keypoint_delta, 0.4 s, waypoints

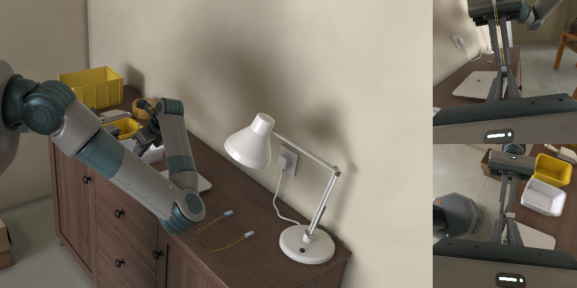R -189 975 1576, -42 85 32, 61 0 79, 12. L -209 1003 1591, 77 23 -59, -61 0 -79, 12. Camera 1114, 4 50 87, 100 -8 0

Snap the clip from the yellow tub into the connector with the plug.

R499499500510501508495500490 L500500500507499509492499490
